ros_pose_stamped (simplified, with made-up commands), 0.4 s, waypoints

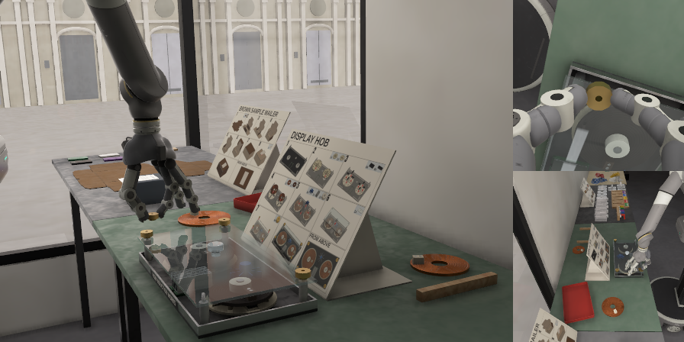R 432 306 963, -1 0 -100, 92 39 -1, 21, tips 0 -23 176, 30 95 176, 0 21 178, -30 95 176. Base. Camera 301 -994 1292, 28 94 -19, 96 -29 -4
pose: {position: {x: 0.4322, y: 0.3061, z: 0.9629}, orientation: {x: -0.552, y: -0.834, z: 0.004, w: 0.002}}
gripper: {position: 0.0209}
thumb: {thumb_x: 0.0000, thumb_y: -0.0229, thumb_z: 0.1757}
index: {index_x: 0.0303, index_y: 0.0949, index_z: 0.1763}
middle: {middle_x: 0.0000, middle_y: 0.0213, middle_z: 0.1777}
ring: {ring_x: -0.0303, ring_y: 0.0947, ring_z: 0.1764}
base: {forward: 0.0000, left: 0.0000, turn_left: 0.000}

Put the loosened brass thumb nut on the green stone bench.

pose: {position: {x: 0.4276, y: 0.3668, z: 0.9040}, orientation: {x: -0.670, y: -0.742, z: -0.001, w: 0.000}}
gripper: {position: 0.0062}
thumb: {thumb_x: 0.0000, thumb_y: -0.0126, thumb_z: 0.1728}
index: {index_x: 0.0303, index_y: 0.0948, index_z: 0.1764}
middle: {middle_x: 0.0000, middle_y: 0.0073, middle_z: 0.1718}
ring: {ring_x: -0.0303, ring_y: 0.0949, ring_z: 0.1756}
base: {forward: -0.0002, left: 0.0000, turn_left: 0.000}
